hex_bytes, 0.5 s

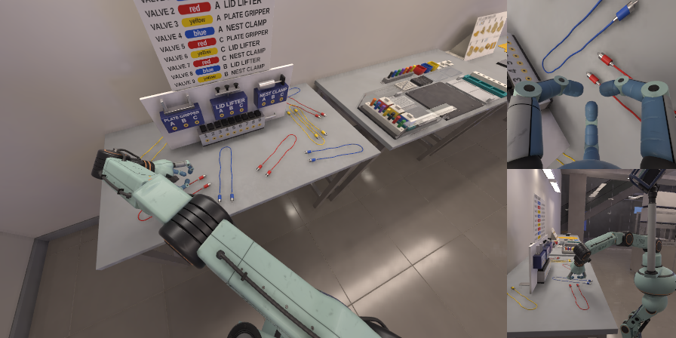R -259 582 348, 53 78 33, -65 62 -43, 24, tips 0 -20 132, 17 10 133, -17 10 133. Base. Head 19 57. Camera 673, 0 84 55, 100 0 0

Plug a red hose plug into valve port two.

7FB834845800800800D3F800800800800800800800800800800800800800800
